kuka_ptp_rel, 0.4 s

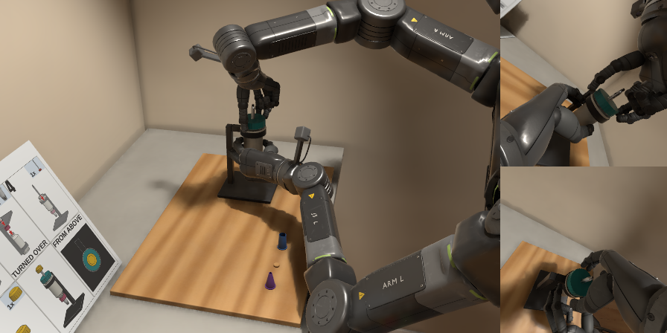R joints 117 13 -116 63 92 -109 135, 586 -196 199, 0 -1 -100, -8 -100 1, 69, tips 15 5 124, 24 88 125, 6 88 126, -10 41 65, -22 40 58. L joints 47 -1 -61 84 -31 -43 151, 584 -191 139, 46 -88 -9, -89 -46 0, 38, tips 15 -21 124, 24 -73 125, 6 -74 125, -10 -43 56, -22 -41 51. Torso joints 227. Base. Camera 153 815 700, 35 -80 -49, -92 -40 -1

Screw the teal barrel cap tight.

R: PTP_REL {A1 1.43, A2 -0.53, A3 0.83, A4 -1.63, A5 0.15, A6 -1.77, A7 -1.80}
R: GRIP(68.8)
R: SET_ring({ring_x 0.0, ring_y -0.7, ring_z 2.2})
R: SET_little({little_x 0.6, little_y -1.0, little_z 1.6})
L: GRIP(41.3)
L: SET_thumb({thumb_x -2.4, thumb_y 38.1, thumb_z 12.2})
L: SET_index({index_x 1.8, index_y -22.7, index_z 5.2})
L: SET_middle({middle_x 0.0, middle_y -20.4, middle_z 7.3})
